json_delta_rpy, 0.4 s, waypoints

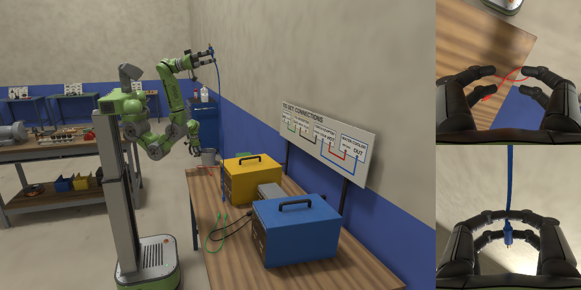R 480 -434 880, 84 -50 21, 50 86 3, 0, tips 19 -9 131, 18 5 132, -18 12 129, -18 -14 130. L 443 217 138, 0 1 -100, -34 94 0, 37, tips 19 26 131, 18 -27 130, -18 -26 131, -18 26 131. Base. Camera 244 -1541 877, 20 92 -35, 97 -22 -2

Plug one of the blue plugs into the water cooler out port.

{"right": {"position": {"x": -0.1, "y": 0.1, "z": 0.0}, "rotation": {"roll": 0.1, "pitch": 0.1, "yaw": 0.0}, "thumb": {"thumb_x": -0.7, "thumb_y": 19.6, "thumb_z": -16.3}, "index": {"index_x": 0.0, "index_y": -30.6, "index_z": -28.4}, "middle": {"middle_x": 0.0, "middle_y": -27.4, "middle_z": -21.5}, "ring": {"ring_x": 0.0, "ring_y": 29.8, "ring_z": -22.1}}, "left": {"position": {"x": 0.8, "y": -0.4, "z": 0.2}, "rotation": {"roll": -0.2, "pitch": 0.2, "yaw": -0.3}, "thumb": {"thumb_x": 0.1, "thumb_y": 0.3, "thumb_z": 0.8}, "index": {"index_x": 0.0, "index_y": -0.2, "index_z": 0.2}, "middle": {"middle_x": 0.0, "middle_y": -0.3, "middle_z": 0.1}, "ring": {"ring_x": 0.0, "ring_y": 0.0, "ring_z": 0.2}}, "base": {"forward": -0.1, "left": -0.8, "turn_left": 0.0}}
